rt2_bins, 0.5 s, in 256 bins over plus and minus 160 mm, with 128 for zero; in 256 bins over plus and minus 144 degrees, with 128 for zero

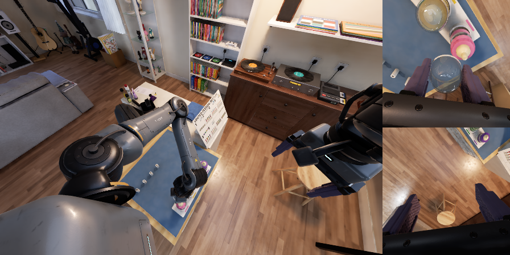R 461 47 1424, 0 0 -100, 0 100 0, 94. L 173 193 965, -17 5 -98, -32 -95 0, 51. Base. Camera 191 66 1736, 25 53 -81, 91 -42 0

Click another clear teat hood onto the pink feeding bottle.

0 128 128 128 128 128 128 0 129 102 107 128 128 128 140 128 128 128
